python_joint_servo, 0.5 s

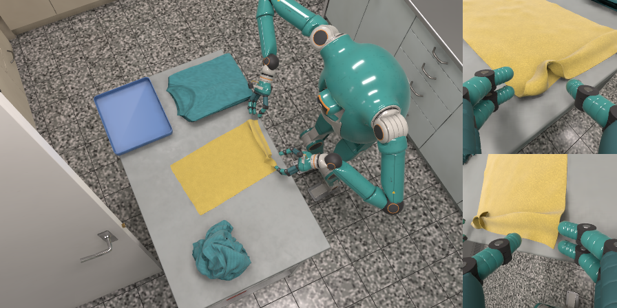R joints 62 91 -70 144 -157 30 15, 407 -156 52, 55 56 -62, 20 -81 -56, 39, tips 0 -29 145, 12 27 146, -12 27 146. L joints 20 50 -26 143 -158 53 -62, 417 102 45, 69 -55 -46, -62 -78 0, 56, tips 0 37 146, 12 -36 147, -12 -36 147. Torso joints 447. Base. Camera 909 681 1794, -16 -37 -92, -91 42 -1
right.servo_j([1.077, 1.590, -1.221, 2.510, -2.739, 0.522, 0.263])
right.gripper.move(0.039)
right.move_thumb(0.000, -0.029, 0.145)
right.move_index(0.012, 0.027, 0.146)
right.move_middle(-0.012, 0.027, 0.146)
left.servo_j([0.354, 0.868, -0.458, 2.493, -2.759, 0.924, -1.090])
left.gripper.move(0.056)
left.move_thumb(0.000, 0.037, 0.146)
left.move_index(0.012, -0.036, 0.147)
left.move_middle(-0.012, -0.036, 0.147)
torso.move(0.447)
base.move(0.000, 0.000, 0.000)

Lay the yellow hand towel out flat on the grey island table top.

right.servo_j([1.186, 1.576, -1.256, 2.504, -2.609, 0.588, 0.177])
right.gripper.move(0.049)
right.move_thumb(0.000, -0.034, 0.145)
right.move_index(0.012, 0.032, 0.146)
right.move_middle(-0.012, 0.033, 0.146)
left.servo_j([0.414, 0.838, -0.424, 2.502, -2.694, 1.056, -1.087])
left.gripper.move(0.069)
left.move_thumb(0.000, 0.044, 0.146)
left.move_index(0.012, -0.043, 0.147)
left.move_middle(-0.012, -0.043, 0.147)
